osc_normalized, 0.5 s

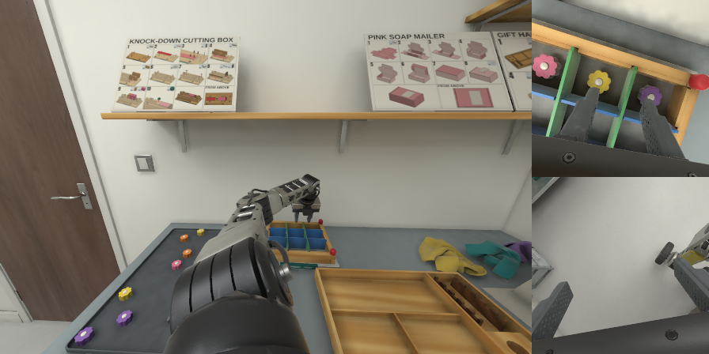R 272 -289 341, -32 -34 -88, -73 68 0, 110. L 341 754 111, 6 33 -94, 99 -17 0, 45. Base. Head 80 18. Camera 56 92 538, 17 94 -31, 98 -17 0

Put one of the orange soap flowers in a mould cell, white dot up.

[0.000, 0.000, 0.000, 0.000, 0.000, 0.000, -1.00, -0.495, -0.029, 0.008, -0.033, 0.017, 0.175, 0.18, 0.000, 0.000, 0.000, 0.000, 0.000]
